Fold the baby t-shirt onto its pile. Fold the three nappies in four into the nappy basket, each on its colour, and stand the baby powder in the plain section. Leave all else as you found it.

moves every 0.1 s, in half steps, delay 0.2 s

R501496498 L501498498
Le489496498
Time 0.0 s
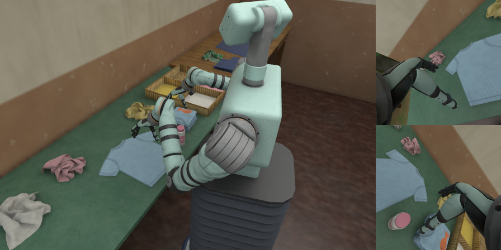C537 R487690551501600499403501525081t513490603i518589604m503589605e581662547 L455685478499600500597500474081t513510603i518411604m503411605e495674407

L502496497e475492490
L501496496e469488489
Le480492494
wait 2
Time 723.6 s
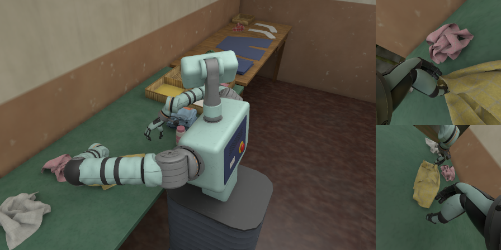C537 R461717515501600500404501474040t513513605i518565605m503565605e535678573 L381742470499600500600501492033t513483605i518437606m503439606e414661403

hold
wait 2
L501494498500502500500
L504482498500504500500
L505466496500506500500
L506452495500510500500
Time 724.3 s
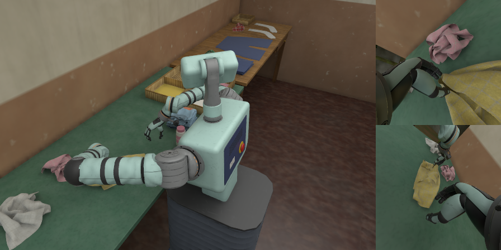C537 R461717515501600500404501474040t513513605i518565605m503565605e535678573 L381742470499600500600500491034t512484605i518438605m503438606e414660403

L510446492500516500500e496462478
L515448489500522500500
L519452486500526500500
L523456484501528498500
L527462482499528497500
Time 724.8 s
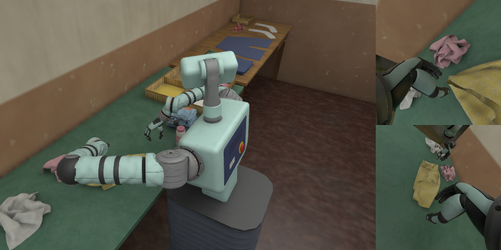C537 R461717515501600499404501474040t513513605i518565605m503565605e535678573 L384729468499600500597501476034t512484605i518438605m503438606e413652396

L531468480498530499500
L534472482500530500500
L533478487500530500500
L532484488501530498500
L532488488501530498500
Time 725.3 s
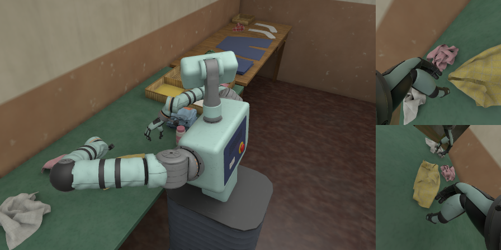C537 R461717514501600500404501474040t513513605i518565605m503565605e535678573 L392721464499600500587501450034t512484605i518438605m503438606e415645384

L534492489498530499500
L533494491498530499500
L530494491500530500500e506488485
L530496491500530500500
L532496493501528498500
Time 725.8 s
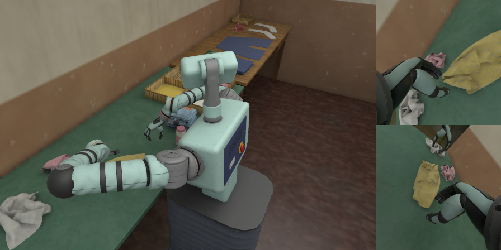C537 R461717514501600500404501474040t513513605i518565605m503565605e535678573 L401719461499600500569500427034t512484605i518438605m503438606e417643377

L533496494501528498500
L532496495500528500500
L526496498500524500500
L518498498499516497500
L510498500
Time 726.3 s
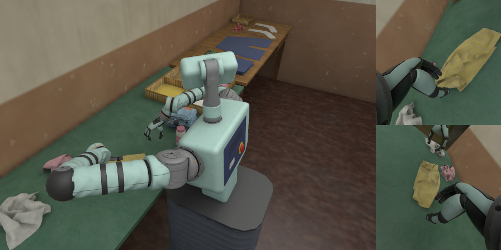C537 R461717514501600500404501474040t513513605i518565605m503565605e535678573 L409718460499600501547501412034t512484605i518438605m503438606e419641373

L504496501500502500500
L503496499
hold
hold
Re495472507
Re488440514
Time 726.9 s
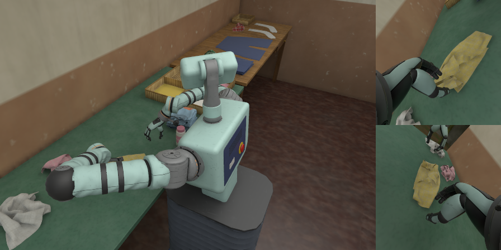C537 R461717514501600500404501474040t513513605i518565605m503565605e535678573 L411718460500600500542500409034t512484605i518438605m503438606e419640372

Re483428515
Re480430511
Re480432508
Re481436504
Re486458500
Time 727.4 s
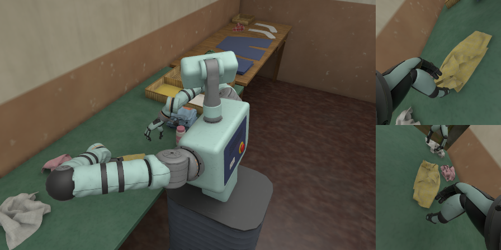C537 R461717514501600500404501474040t513513605i518565605m503565605e532664576 L411718460500600500542500409034t512484605i518438605m503438606e419640372

hold
hold
hold
Rt500501500 L502498501t500498500m500501500
R495502494502502501500t500502500i500498500m500498500 L499502512500496500500t500496500i500501500
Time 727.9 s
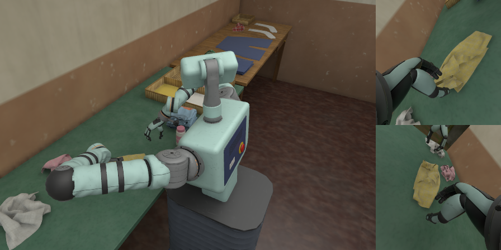C537 R461717514501600500404501474040t513513605i518565605m503565605e529655576 L411718460500600500542500409034t512484605i518438605m503438606e419640372

R486506485502506501500t500508499i500495500m500497500 L496506524500490500500t501492499i500504500m500503499
R477512480500512500500t500502500i500498500m500498500 L494510537500484500500t500499500i500502500m500501500
R474518478500514500500t500504500i500497500m500498500 L492516543500480500500
R473522476500514500500t501514497i500491498m500494499 L493518542502478501500
R474524478499516502500t500503500i500498500m500499500 L496520538501478503500
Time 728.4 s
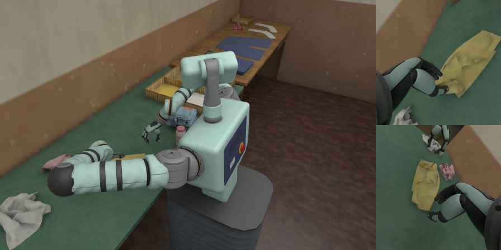C537 R457720511501600500402501480033t513517604i518562605m503563605e524659575 L409721467500600500550500413027t513479604i518440605m503440605e417643378

R479526478499516502500t500511498i500493499m500496499 L498522535501480503500
R482526480502514501500t499493501i500504501m500501500 L497524532502480501500
R484528484502514501500 L498526528502478501500
R490532486500514500500 L500528522500478500500
R493534488500514500500 L501530516500482500500
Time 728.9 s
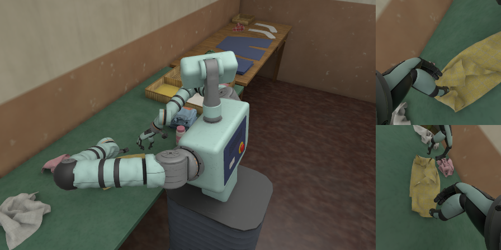C537 R450727506501600500400501494022t513524604i518557605m503559605e514668570 L407728477500600500566500425029t513482605i518440605m503440606e414651390

R492534490499512502500 L502532511501486503500e500526529
R493536493501510503500e490530483 L500534510501490503500
R495540494502508501500 L499538509500490500500
R495542494500508500500 L498540506500490500500
R496542495500508500500 L502540504500492500500
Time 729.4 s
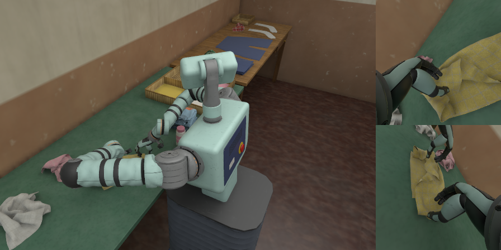C537 R447738503500600500400500505030t512518604i518561605m503560605e510678565 L406737481499600500577501436029t513482605i518440605m503440606e413658399

R499532497500506500500 L503532502502494501500
R501522498 L504522501502494501500
R503510499499502502500
R501500498 L501500498
hold
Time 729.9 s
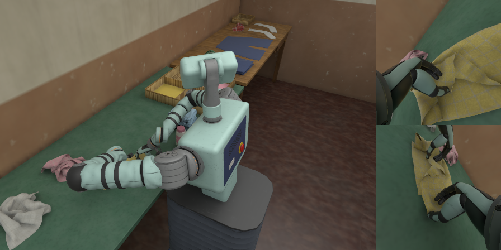C537 R446748503501600499401501511030t512518604i518561605m503560605e509685561 L407747482500600500581501441029t513482605i518440605m503440606e415667402

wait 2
R503500499 L503498499
L503500499
R503502499 L503502499
R501502498 L501502498
R501502498 L501502498
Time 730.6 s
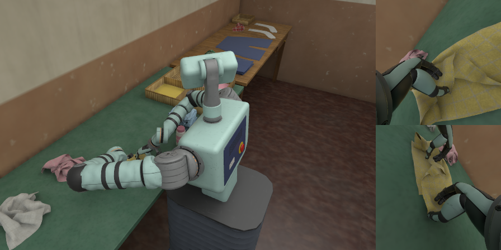C537 R447748503500600499401500511030t512518604i518561605m503560605e510686561 L407747482499600501581501441029t513482605i518440605m503440606e415667402

R501502498 L501502498
R501502498 L503502499
R502502501 L502502501
R502502501 L500502500
L501502498
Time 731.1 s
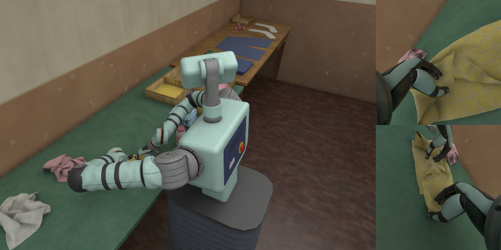C537 R446749503500600499401500511030t512518604i517561605m503560605e510687561 L407748482499600501581501441029t513482605i518440605m503440606e415669402

Lm500499500
R503502499501500498500
Li500499500
hold
Lm500499500
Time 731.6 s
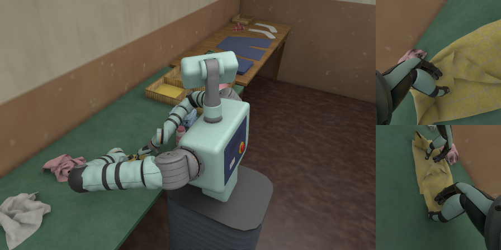C537 R446749503500600500401500511030t512518604i518561605m503560605e510687560 L407749482499600501581501441029t513482605i518440605m503440605e415669402

hold
Rt500503500i500498500m500498500 Lt500497500i500501501m500502501
Rt500505500i500495500m500496500 Lt500495500i500504500m500504500
Lm500505500
Rt500505500i500495500m500496500 Lt500495500i500506500m500505500
Rt500504500i500495500m500496500 Lt500495500m500505500
Rt500504500i500495500m500496500 Lt500495500i500505500m500505500
Rt500504500i500495500m500496500 Lt500495500i500506500m500505500
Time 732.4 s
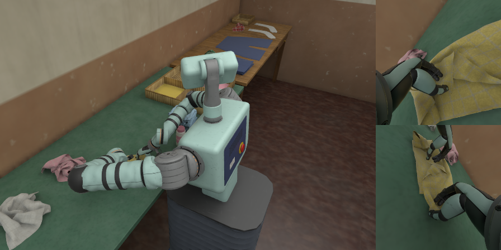C537 R446749503500600499401500511021t513522604i518557605m503556605e510687560 L406749482499600501581501441020t513477605i518444605m503445605e415669402

Rt500505500i500495500m500496500 Lt500495500i500506500m500505500
Rt500505500i500495500m500496500 Lt500494500i500506500m500505500
Rt500505500i500495500m500496500 Lt500494500i500507500m500505500
Rt500506500i500494500m500496501 Lt500494500i500507500m500505500
R500502500t500507499i500494499m500495500 Lt500494500i500507500m500505500
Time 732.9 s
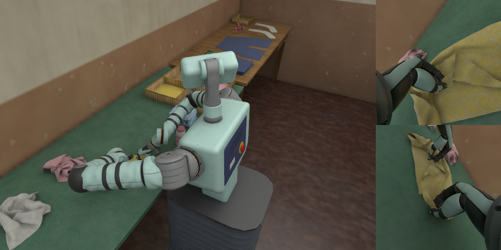C537 R447749503500600499401500511012t513526605i518551606m503550605e510687560 L406749482499600501581501441007t513470605i518450606m503452605e415669402

Rt500508499i500493500m500495500 Lt500494500i500508498m500506500
Rt500509499i500494499m500494499 Lt500493499i500508497m500506499
Ri500495499m500495500 Lt500495499i500505499m500506500
Rt501507499i500494498m500495500 Lt500490497i499507497m500502498
R502502501t501502499m500495500 Lt501486496i499510497m501503498
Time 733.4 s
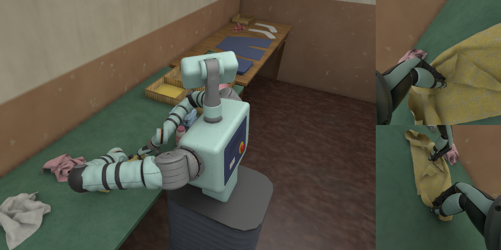C537 R446749503501600499401501511000t512532605i518543606m503544605e510687560 L406748482499600501581501441000t513468606i518456606m503457606e415669402

Rt501507498i500497499m501498499 Lt501483495i499511496m501504497
Rt501512496i499495498m501498498
Rt501515495i499493497m501497497 Lm500504498
Rm500497498 Lt501483495m500505498
hold
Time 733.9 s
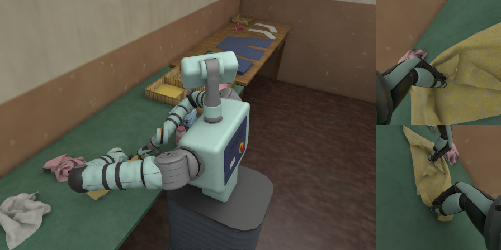C537 R447749503501600500401501511000t512533605i518543605m504541605e510687560 L407749482499600501581501441000t513467606i520457606m504458605e415669402

Ri499495498
R500498500t502514495i499493497m500496498 L503500499t502478492i496514494m500506497
R500490500t504523489i498487493m501493496 L502494501t503469486i494519490m501509495
R500480500t505528485i498483491m501491495 L503484502t505463482i495524488m501511494
R500470500i497483491 L504474501497500501500i498525487
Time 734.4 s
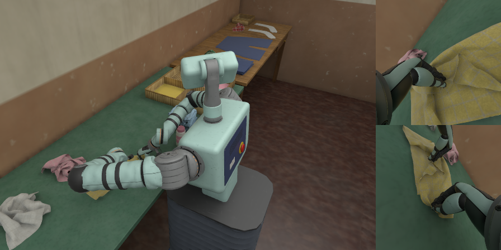C537 R446749503501600500401501511000t511538604i518540605m503541605e510687560 L407748482499600501581501441000t511467606i517456606m503459606e415669402

R502462501t505524486 L504466498
R503460502500498500500 L505464493500504500500
R506462502500496500500 L504464491500508500500
R505464503500496500500t504518491i498489494m501492496 L505466489500510500500i496519489
R504468505500496500500 L503468488500510500500
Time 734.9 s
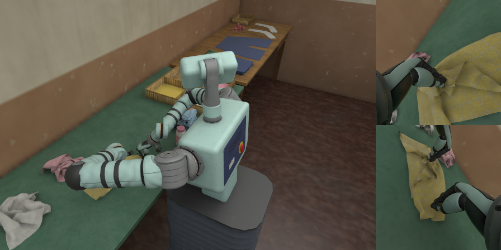C537 R447741503501600499400501510000t511541603i518538604m504542605e509683562 L407741482499600500580500440000t509466605i518462604m504459605e414664401

R504476505500496500500m500492496 L503472488
R505484503500496500500t504520489i498488493 L502480489500504500500
hold
Rt504516492i498490495m501493496
Rt505516492
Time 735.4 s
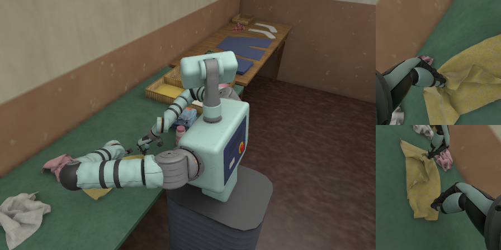C537 R447735505500600499400500506000t511542603i518538604m503542605e510678565 L408735479499600500576501435000t509466605i518462604m503459605e414659396

Rt505517491m501492496
Rt504518490i498488494
R501496498t504518491i498489494
Rt504513494i498491496m502494497
Rt504512494i499492496
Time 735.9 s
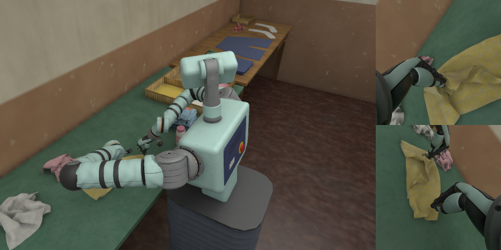C537 R447735505501600499400501506000t511542602i518538604m501541605e511678565 L408735479499600500576501435000t509466605i518462604m503459605e414659396

Rt504511495i499493497m502495497
Rt502499501i499501501m501499500
Rt504510496i500494497m501495497
Rt502502500i499500500m501498499
Rt503510496i498493497m501495497
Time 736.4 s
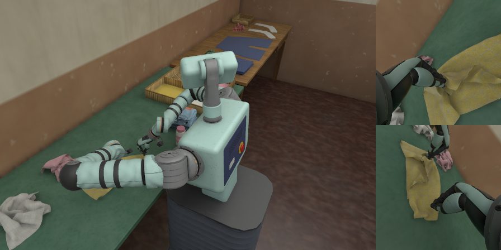C537 R447734505501600499400501506000t511541603i519539604m503542605e510677565 L408735479499600500576501435000t509466605i518462604m503459605e414659396

Rt504513494i498491496m501493497
Rt503506498i499495498m500496498
hold
Rt504506498
Rt503503499i500498499m501497498
Rt503501499i500499499
Rt503503499i500497499
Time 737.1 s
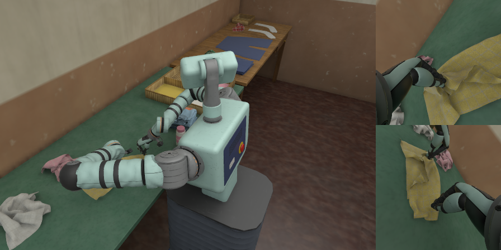C537 R447734505501600499400501506000t510542603i517539604m503543606e510677565 L408735479499600500576501435000t509466605i518462604m503459605e414659396

Rt504513494i499491496m501493496
Rt505521489i498486493m501490495
Rt504513494i499490496m500493497
Rt504513494m500492496
Rt504512494i499492496m499493496
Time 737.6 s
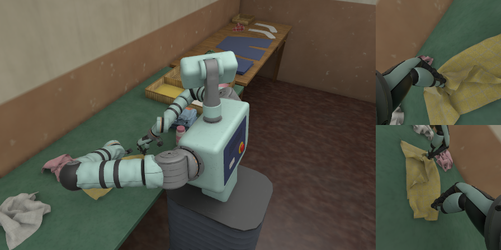C537 R447734505501600499400501506000t511542603i517538604m505543606e510677565 L408735479499600500576501435000t509466605i518462604m503459605e414659396

Rt505511495
Rt506512495
Rt506515494i501490496m502492496
Rt507516493i501490495
Rt506513494i500491496
Rt502496501i499503501m500498499
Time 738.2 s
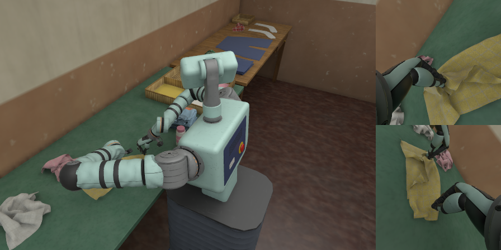C537 R447734505501600499400501506000t510542603i517538604m503543606e510677565 L408735479499600500576501435000t509466605i518462604m503459605e414659396

hold
Rt501498501i498502501m500497499
Rt502504499i498497499m500496498
Rt505517492i498488494m501491495 L500500500
Rt503505498i499496498m501496497 L497506501
Rt503503499i500497499m501496498 L495510504
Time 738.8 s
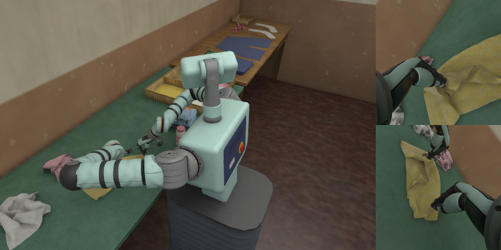C537 R447734505501600499400501506000t510541603i518539605m503543606e510677565 L408735479499600500576501435000t509466605i518462604m503459605e414659396

Rt504510496i499494497m501494497 L492514504e501506513
Rt505517491i498489494m501491495 L489518505
Rt503510496i499493497m501493497 L489520505
Rt504513494i498492496m500492496 L492518504
Rt504515492i498491495m500491495 L495512504500500500500
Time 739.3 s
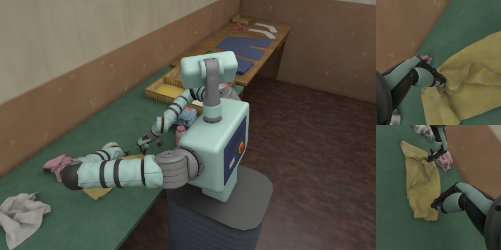C537 R447734505501600499400501506000t511543602i518537604m504543606e510677565 L405739480499600500576500435000t509466605i518462604m503459605e414661398

Rt501496501i498503501m500498499 L498506503
Rt501494502i499505502
Rt505515493i499490496m501492496
Rt505519491i499487494m501490495
Rt504510496i499493497m501493497
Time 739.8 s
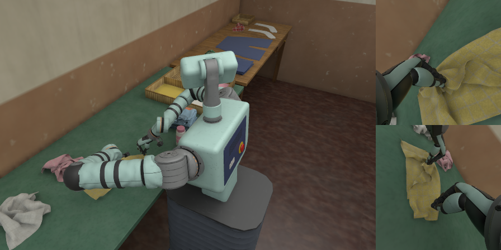C537 R447734505501600499400501506000t510542603i517539605m503543606e510677565 L404742481500600500576500435000t509466605i518462604m503459605e414663400

Rt503502500i500499500m501497499
Rt503500500i501500500 Lt507466484
L501496498t507473488i498511494m500505496
Rt503499500i500501500m501497498 L501494498t504495497i500495500m500491500
Rt502495502i500503501m501499499 Lt504514500i501479502m500478502
Rt502498501i500502501m501498499 L503494499t505518500i500476501m501481501
Rt503503499i499498499m500496498 L503494499t505524499i499477500m501487499
Rt503502499i499498499m500496498 L501494498t501513499i499489499m500493498
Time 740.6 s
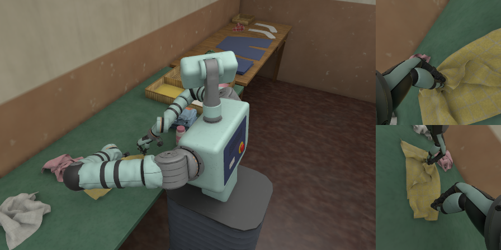C537 R447734505501600499400501506000t510541603i518539604m503543606e510677565 L404742481500600500576500435000t508465604i518457605m503452605e414663399

Rt503507497i499495498m500494497 Lt500505499m500497499
Rt504515493i499490495m501492495
Rt505516492i499489494m501491495 Li500501500
Rt504510496i499493497m502494497
Rt505513494i499492496m502493496
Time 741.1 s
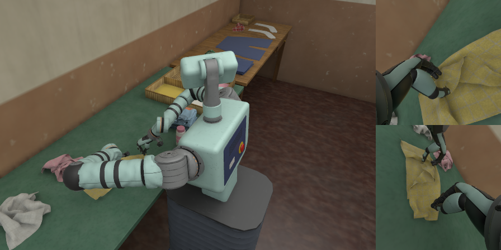C537 R447734505501600499400501506000t510542602i517538604m502543606e510677565 L404741481500600500576500435036t513485604i518436605m503437605e414663399

hold
Rt504509496i499495497m501494497
Rt502499501i498503501m501497499
Rt501500500i498502501
Rt504516492i498490495m501491495
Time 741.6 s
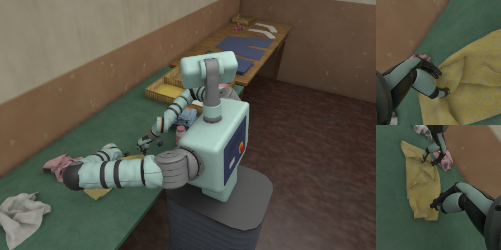C537 R447734505501600499400501506000t512543602i519536603m503543605e510677565 L404741481500600500576500435035t513485604i518437605m503437605e414663399

Rt504514493i499491495m501492495 L503492499
R501496498500498500500t503504498i500500499m500499498 L503480499500502500500
R499492494500496500500t502486502i501515503m500507499 L502464497500506500500
R497490491500494500500t503479502i501521502m500515500 L498452492500508500500
R496490488500490500500t503479503i501518502 L496450488500510500500
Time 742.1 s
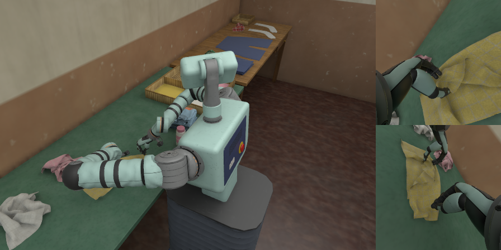C537 R447734504501600499400501505000t510543602i517538603m503545606e510677565 L404739481499600500575500434035t513485604i518437605m503437605e414661399

R496490485500488500500t503478503i500513501 L495458482500514500500
R494490484500488500500i500508500m500505500e485488497 L495470475501518498500
R491492484500486500500 L493478464501524498500e503470461
R489494480500482500500 L491484453500528500500
R487492479500482500500 L488486446500528500500
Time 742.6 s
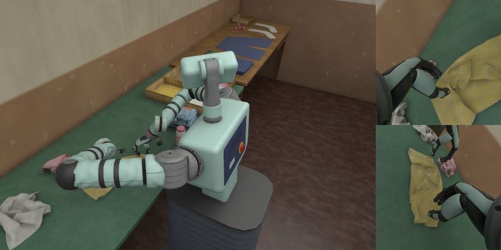C537 R445732501501600499400501495026t513520604i518558605m503559606e508675565 L402729476500600500565500424035t513485604i518437605m503437605e414653392

R487494479500484500500 L491490443500530500500
R486494481499484502500 L492494444498530499500
R486496481499482502500 L494496452498530499500
R488498482500484500500 L495498461500530500500
R488498482500484500500 L498502467500528500500
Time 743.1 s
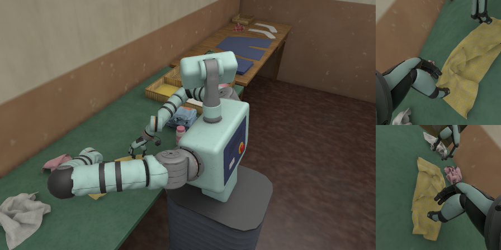C537 R441731495501600499402501479030t513518604i518561605m503560606e504673563 L400727462500600500541500409035t513485604i518437605m503437605e416645378

R488498482500484500500 L501506470498528499500
R488498482499484502500 L506508470498530499500
R490500483499486502500 L509510472500530500500
R492502483500486500500 L513514477500528500500
R493502485500488500500 L511512483500522500500
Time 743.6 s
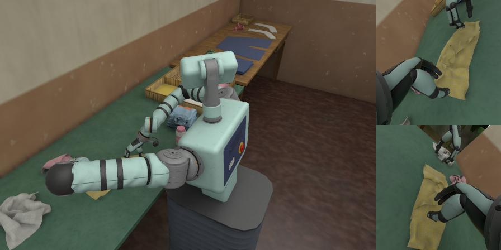C537 R437732491501600500407500464030t513518604i518561605m503560606e500673560 L400729453500600500515500401035t513485604i518437605m503437605e418638375

R495500489500492500500 L508508488500516500500
R498498496
hold
hold
hold
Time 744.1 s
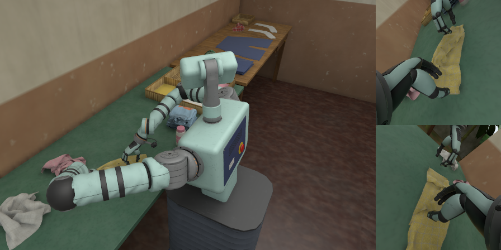C537 R435733488501600500410501457030t513518604i518561605m503560606e497672558 L401731449500600500500500400035t513485604i518437605m503437605e419646369

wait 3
L504498501
hold
L503496502
hold
hold
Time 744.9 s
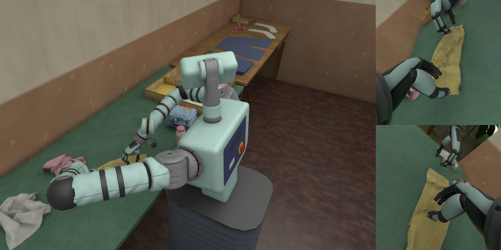C537 R435733488501600500410501457030t513518604i518561605m503560606e497672558 L401732450500600500500500400035t513485604i518437605m503437605e419646369

R501498496500498500500t500497500i500502500m500503500 L503498499
R498500492500494500500 L500502500
R495504487499492502500 L497506501500498500500
R491508482501488503500 L496508502502496501500
R490508479500486500500 L496508502501494503500
